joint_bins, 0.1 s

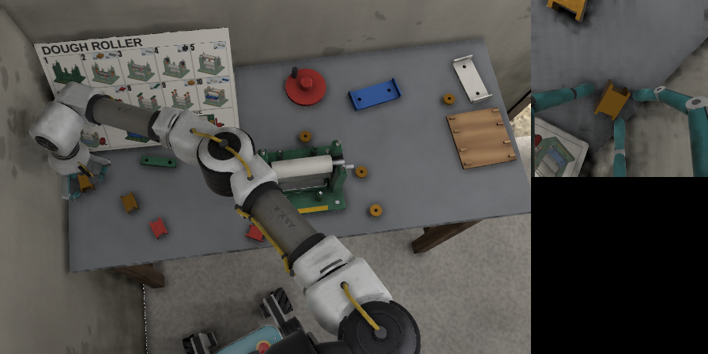R joints 77 -3 -88 38 -94 72 139, 649 168 20, 3 19 -98, 15 97 19, 53, tips 0 -45 199, 23 13 199, -23 13 199. Torso joints 370. Base. Camera 108 -70 1179, 28 -14 -95, -46 -89 0

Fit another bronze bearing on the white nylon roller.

128 128 128 128 128 128 128 62 128 139 129 123 125 128 133 125 128 128 128 128 128
